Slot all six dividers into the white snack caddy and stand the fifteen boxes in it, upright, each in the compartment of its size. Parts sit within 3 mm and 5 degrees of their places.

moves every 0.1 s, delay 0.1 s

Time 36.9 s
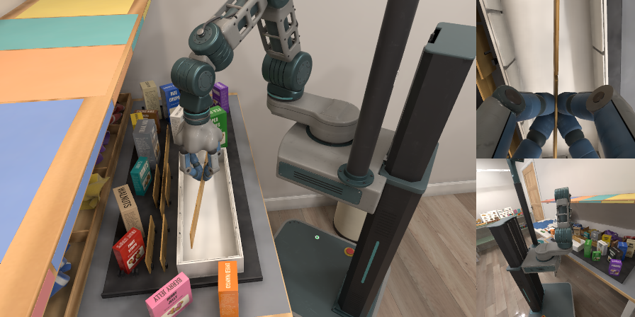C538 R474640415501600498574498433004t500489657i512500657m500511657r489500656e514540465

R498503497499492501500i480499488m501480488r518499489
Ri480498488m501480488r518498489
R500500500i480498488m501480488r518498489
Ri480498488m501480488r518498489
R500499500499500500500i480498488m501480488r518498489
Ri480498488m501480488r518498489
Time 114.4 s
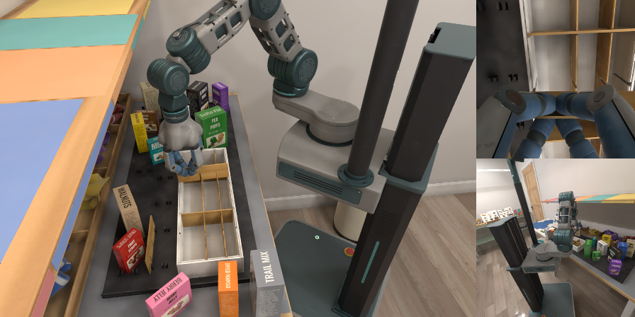C538 R464642424507600500578495437004t500489657i511500657m500512657r488500657e508546467

R500500500500500500500t500510495i488499493m499487493r514499492
Ri488499493m499487493r514499492
Rm499486493r514499492
R499502501497501500500i487499493m499486493r514499492
R499504501495502501500
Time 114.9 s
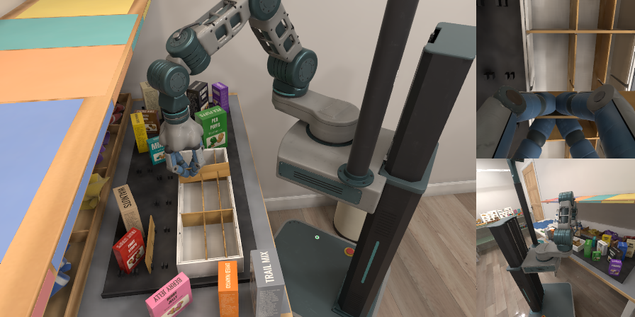C538 R465642423507600500579495439004t500489657i512500657m500512657r488500657e508546467

R500505502496502501500i486499492m499485491r515499491
R500505501i487499493m499486492r514499492
R500506500i487499493m499486492r514499492e500504501
R500507500i487499493m499486492r514499492e499507500
R500506500e499503499
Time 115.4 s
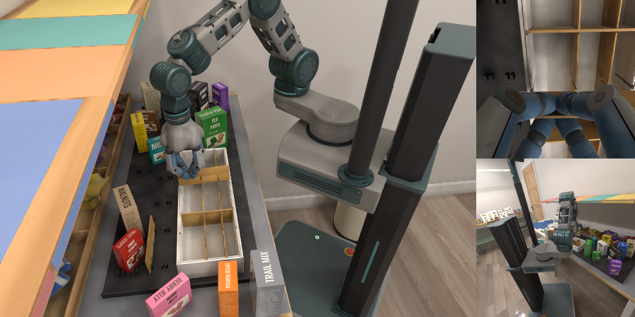C538 R465645424506600496578493438004t500489657i512500657m500512657r488500657e508548469

R500504500e499500499
R498502499e498502499
R498501500
R499500500500500501500
R500501500499500503500
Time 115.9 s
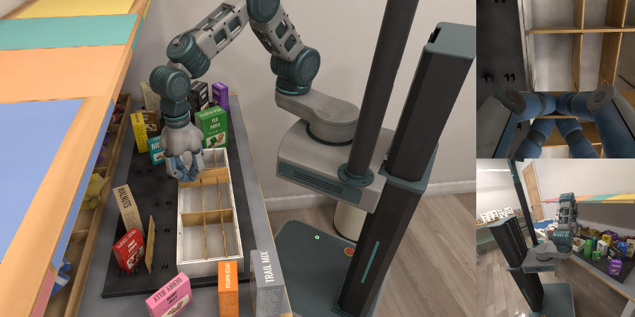C538 R464647424507600496578492438004t500489657i512500657m500512657r488500657e508548468

R501501500499500504500
R502502501499500505500
R502505500500500504500
R502506500
R501506500500500501500
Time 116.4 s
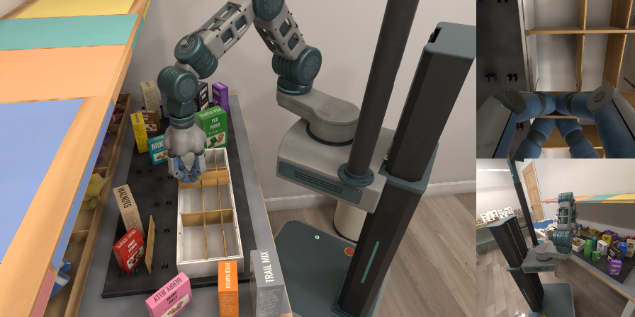C538 R465648424500600495578497438004t500489657i512500657m500512657r488500657e511547469

R500505500i487499492m499486492r514499492
Ri487499492m499486492r514499492
R500501500i487499492m499486492r514499492
Ri487499493m499486492r514499492
Ri487499493m499486492r514499492
